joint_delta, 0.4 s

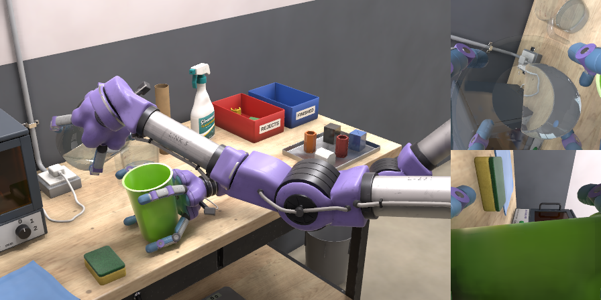R joints 36 -8 54 94 -53 -28, 850 33 988, 64 77 -5, 57 -42 71, 173, tips 0 -95 179, 98 0 179, 0 97 179, -95 0 179. L joints 70 -6 40 55 -78 54, 941 25 1182, 59 -59 -55, -79 -56 -25, 149, tips 0 84 178, 75 -3 178, 1 -85 179, -84 -1 179. Camera 260 1030 1709, 30 -84 -44, -94 -33 -1

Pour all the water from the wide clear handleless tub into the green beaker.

R465513559493482535499t500499500i499500500m499499500r499500500 L499500502500499501485t500473499i468502496m499542495r541501495
